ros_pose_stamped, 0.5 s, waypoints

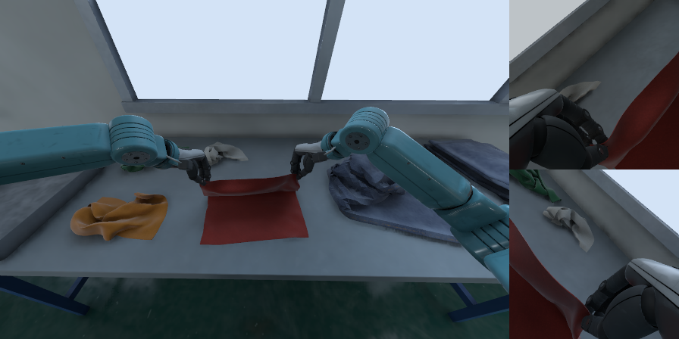R 576 -131 125, -5 13 -99, 94 35 0, 0, tips 14 45 122, 22 54 125, 5 54 124. L 554 150 121, -3 -14 -99, -98 21 0, 0, tips 17 -45 122, 23 -55 124, 4 -53 123. Base. Head 0 40. Camera 198 0 467, 77 0 -64, 0 -100 0
right_pose: {position: {x: 0.5756, y: -0.1310, z: 0.1250}, orientation: {x: -0.567, y: -0.821, z: -0.040, w: 0.057}}
right_gripper: {position: 0.0000}
right_thumb: {thumb_x: 0.0143, thumb_y: 0.0453, thumb_z: 0.1217}
right_index: {index_x: 0.0216, index_y: 0.0545, index_z: 0.1248}
right_middle: {middle_x: 0.0048, middle_y: 0.0538, middle_z: 0.1241}
left_pose: {position: {x: 0.5540, y: 0.1502, z: 0.1213}, orientation: {x: 0.627, y: -0.776, z: 0.045, w: 0.055}}
left_gripper: {position: 0.0000}
left_thumb: {thumb_x: 0.0169, thumb_y: -0.0455, thumb_z: 0.1215}
left_index: {index_x: 0.0235, index_y: -0.0546, index_z: 0.1241}
left_middle: {middle_x: 0.0041, middle_y: -0.0530, middle_z: 0.1235}
base: {forward: 0.0000, left: 0.0000, turn_left: 0.000}
head: {pan: 0.000, tilt: 0.699}

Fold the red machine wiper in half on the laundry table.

right_pose: {position: {x: 0.5397, y: -0.1334, z: 0.1081}, orientation: {x: -0.582, y: -0.811, z: -0.032, w: 0.044}}
right_thumb: {thumb_x: 0.0185, thumb_y: 0.0649, thumb_z: 0.1123}
right_index: {index_x: 0.0195, index_y: 0.0384, index_z: 0.1171}
right_middle: {middle_x: 0.0049, middle_y: 0.0475, middle_z: 0.1210}
left_pose: {position: {x: 0.5173, y: 0.1474, z: 0.1059}, orientation: {x: 0.608, y: -0.790, z: 0.049, w: 0.065}}
left_thumb: {thumb_x: 0.0187, thumb_y: -0.0643, thumb_z: 0.1122}
left_index: {index_x: 0.0202, index_y: -0.0393, index_z: 0.1171}
left_middle: {middle_x: 0.0045, middle_y: -0.0483, middle_z: 0.1211}
base: {forward: -0.0006, left: 0.0000, turn_left: 0.000}
head: {pan: 0.010, tilt: 0.699}
